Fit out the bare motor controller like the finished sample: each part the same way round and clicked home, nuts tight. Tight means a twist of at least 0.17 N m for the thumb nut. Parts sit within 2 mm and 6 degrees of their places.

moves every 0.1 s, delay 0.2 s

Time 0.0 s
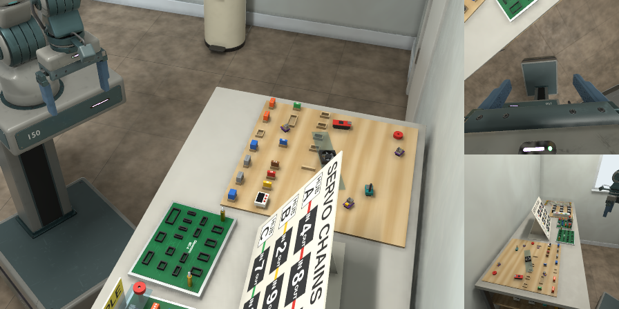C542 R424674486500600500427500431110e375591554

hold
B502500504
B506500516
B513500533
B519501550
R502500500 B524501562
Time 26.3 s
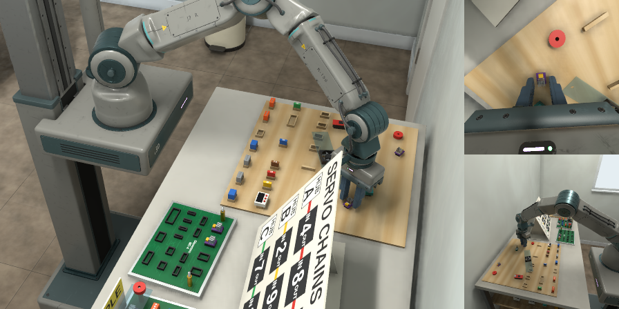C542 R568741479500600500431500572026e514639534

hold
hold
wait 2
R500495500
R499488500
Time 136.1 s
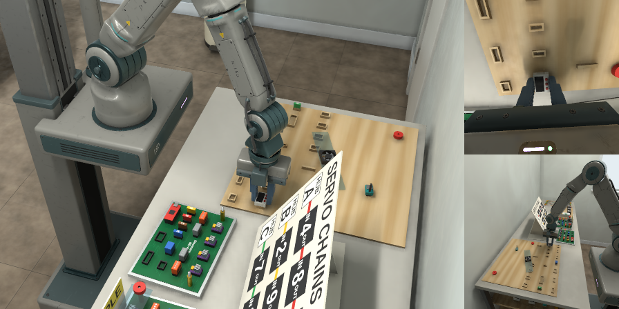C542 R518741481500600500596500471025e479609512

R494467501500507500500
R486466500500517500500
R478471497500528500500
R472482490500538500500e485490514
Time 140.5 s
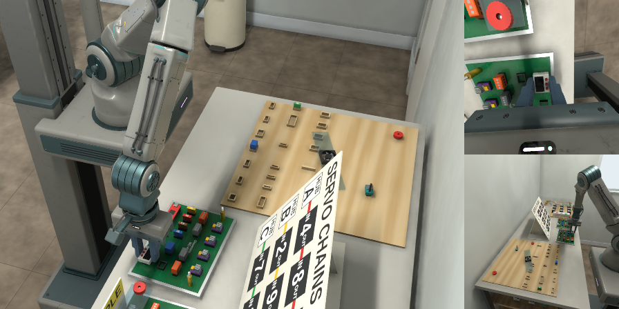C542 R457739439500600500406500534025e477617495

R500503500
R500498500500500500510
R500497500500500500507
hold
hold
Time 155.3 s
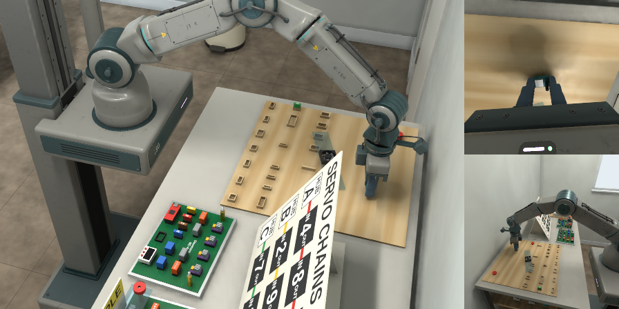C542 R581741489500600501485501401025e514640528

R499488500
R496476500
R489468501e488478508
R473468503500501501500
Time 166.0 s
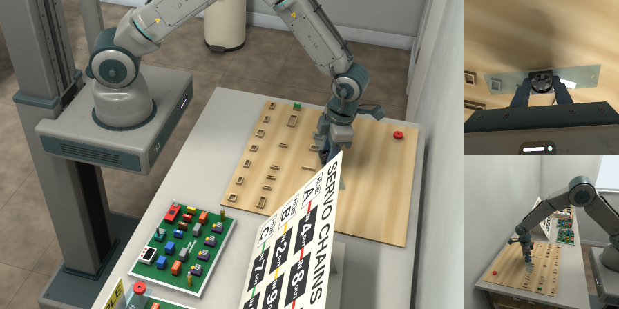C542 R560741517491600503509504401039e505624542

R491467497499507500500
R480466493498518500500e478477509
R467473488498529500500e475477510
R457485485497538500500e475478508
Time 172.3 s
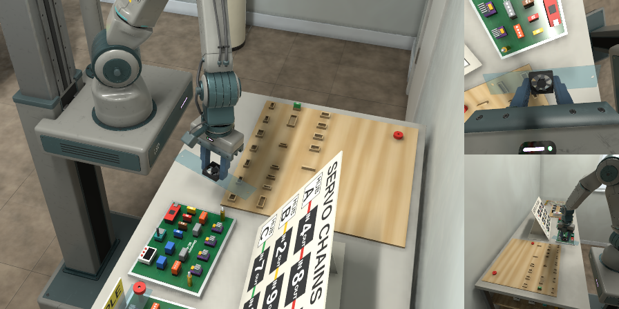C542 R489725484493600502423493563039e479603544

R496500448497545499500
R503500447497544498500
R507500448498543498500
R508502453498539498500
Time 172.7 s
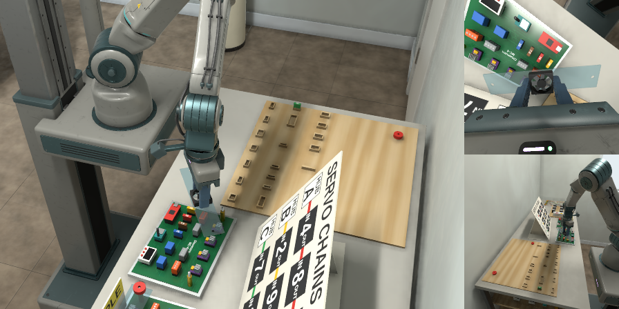C542 R484725464496600501476498597039e490611534

R508504461499533498500
R505506475499522498500
R503507487499511499500
R501505496499504500500
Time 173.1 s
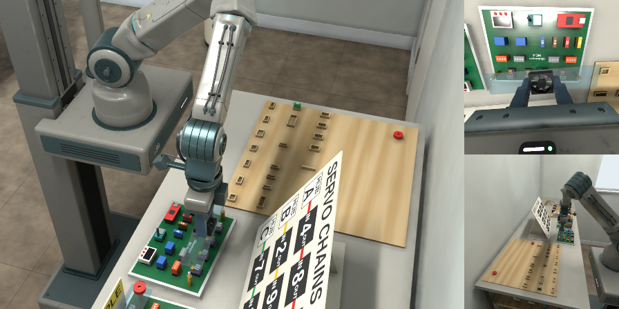C542 R487726446499600501528499596039e500623522

hold
hold
hold
R500500500500500499500
R501500501
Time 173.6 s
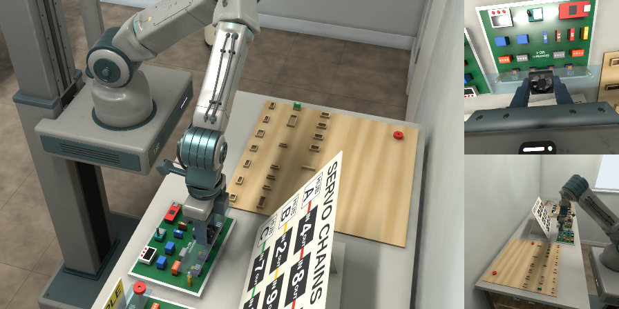C542 R487728444499600500534500594039e502626519

R501500501500500499500
R501502501
R500504500
R499505500
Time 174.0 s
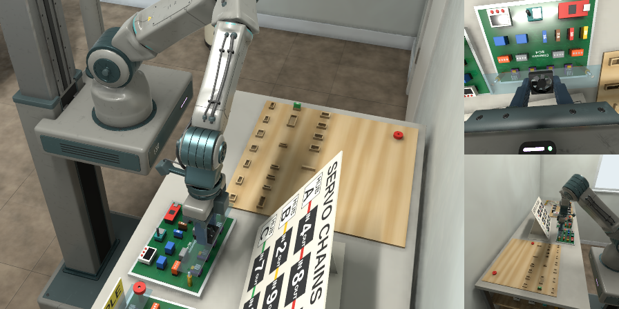C542 R488728444500600500534500594039e501625519

R500505500
R500505500
R500506500
R499506500
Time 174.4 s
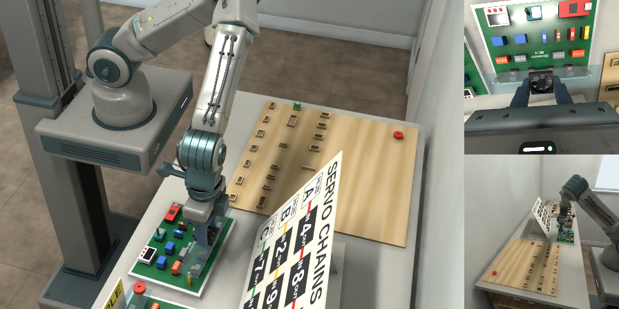C542 R488730444501600500534499594039e502626518

R500506500
R500505500
R500504500
hold
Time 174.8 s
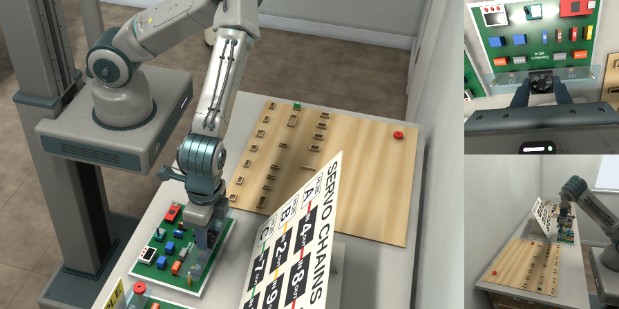C542 R488732444501600500534499594039e502627517

R500500500
hold
hold
hold
hold
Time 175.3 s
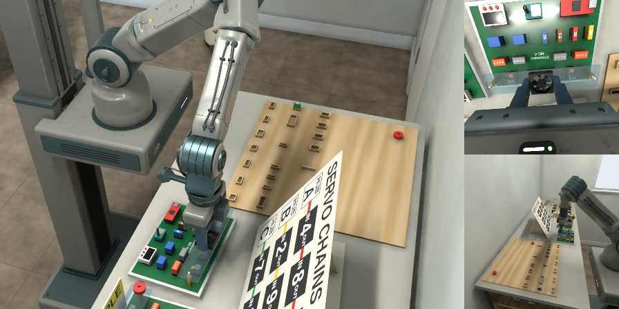C542 R488733444501600500534499594039e502627517

hold
hold
R500500500500500500510
R500500500500500500507
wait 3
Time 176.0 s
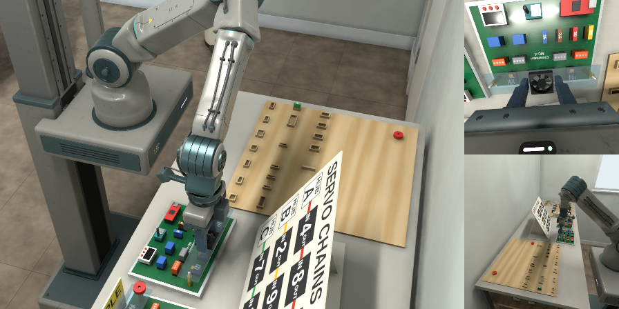C542 R488733444501600500534499594046e502627517

hold
R500494500
R500488500
R501483503500498500500
R504483509500495500500
R511488520500488500500
R518495533500481500492
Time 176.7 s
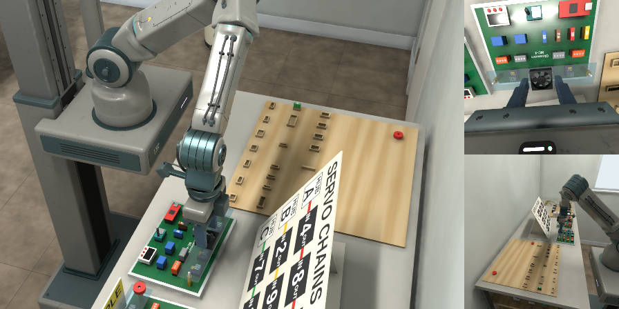C542 R488729444501600500533499594046e501625519

R525499544500475500500
R528500551500472500500
R530500554500470500500e487483541
R531500555500470500500e486485540
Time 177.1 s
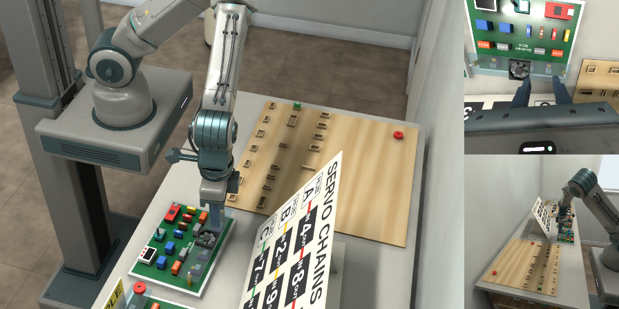C542 R495726457501600500509500600038e498618530

R532500556500470500500e485486538
R534500555500470500500
R538502550500470500500
R545504540500470500500
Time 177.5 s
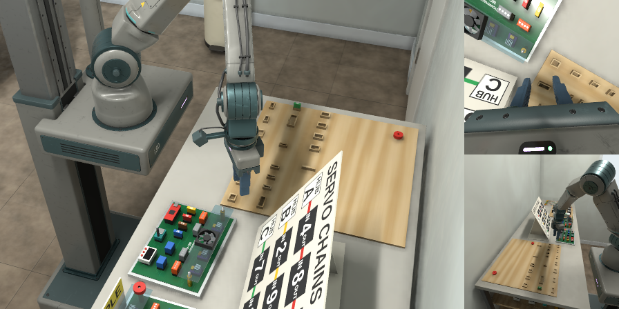C542 R506725476501600500472500596038e492612546

R550508518500470500500
R552511495500470500500
R551514473500470500500
R547515460500470500500
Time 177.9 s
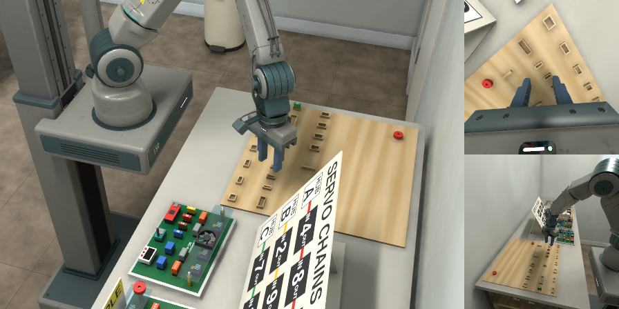C542 R525727495501600500430501571038e492612554

R541514454500473500500e530532462
R534511456500478500500e523530464
R522507469500485499500e514520473
R511503482500492499500e506510484
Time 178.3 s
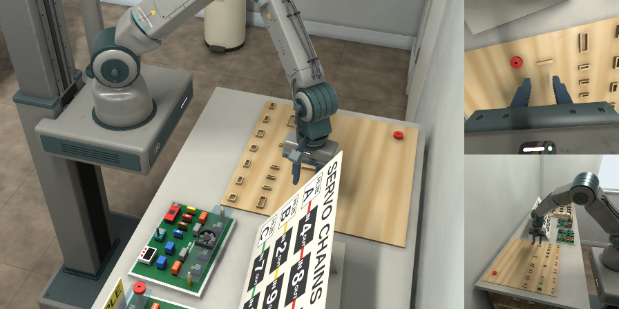C542 R543732484500600500408500540038e504624542

R503500492e502504493
Re501502498
R500500499
hold
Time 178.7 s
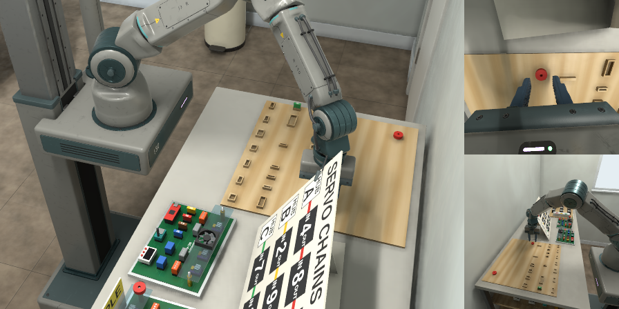C542 R551735473500600500402500522038e508630534

hold
R500503499
R500507499
R500513499
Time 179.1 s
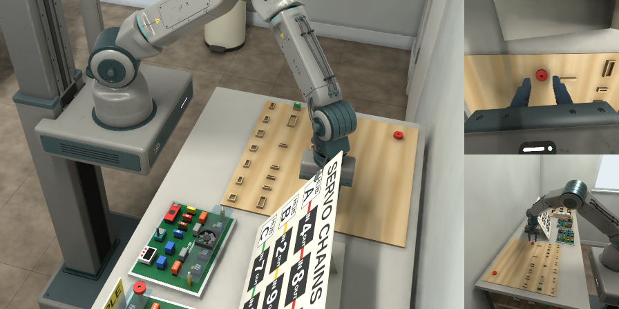C542 R551735473500600500403500523038e508630534

R500515499
R499514500
R499510500
R500505500
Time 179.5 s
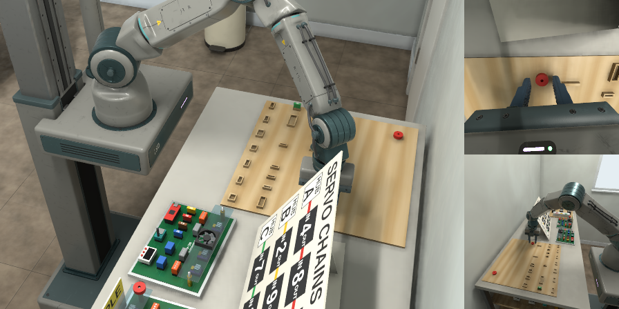C542 R551739473500600500403500523038e510632533

hold
hold
R500500500500500501462
hold
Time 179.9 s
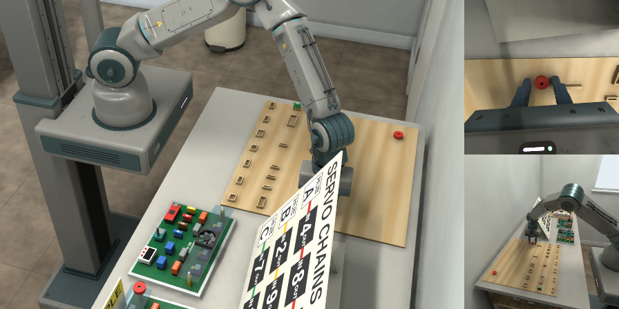C542 R551742473500600500403500523038e511633533

R500500500500500500500
hold
hold
hold
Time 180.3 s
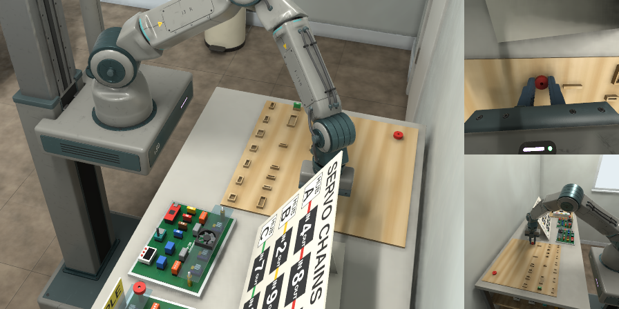C542 R551742473500600500403500523022e511634533

R500495500
R499488500
R496476502500497500500
R492467505500492500500
R480464512500482500500
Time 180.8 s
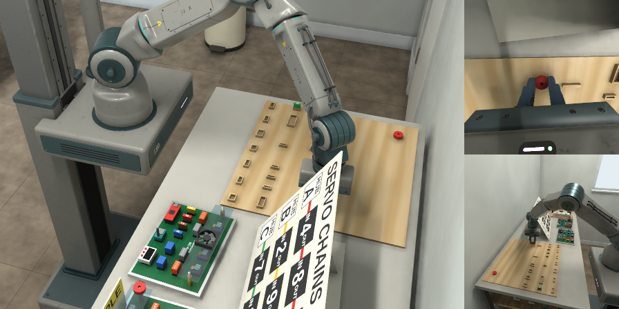C542 R551740473500600500403500523022e510632533

R468469519500471500500
R457480525500461501500
R450491527500456501500
R447497526500453501500
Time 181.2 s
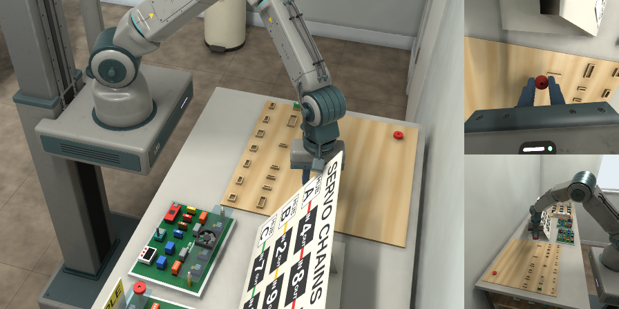C542 R543727477501600500400501498022e500619537

R445499523501453501500e458471498
R444500511501453501500
R444501498500453501500
R450500478500453500500
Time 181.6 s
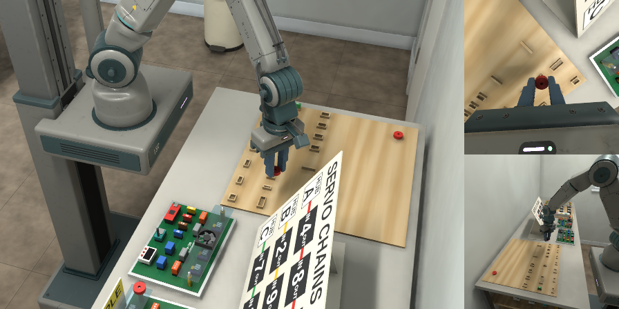C542 R525724487500600500417500444022e482605537

R458500462500453500500
R467500451500453501500
R473500447499453501500
R477500445499452500500
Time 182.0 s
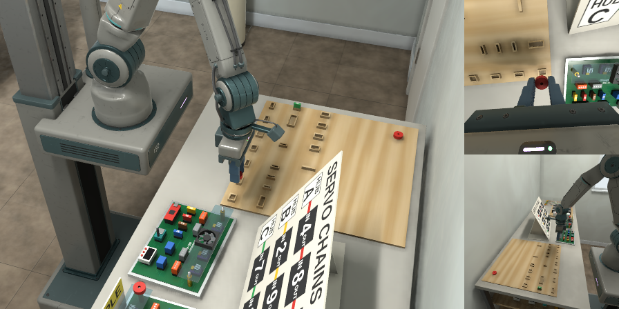C542 R501724481501600501478501402022e469599528

R479500444500452500500
R480500443500453500500
R480500444499453500500
R481500444499453500500e491514464
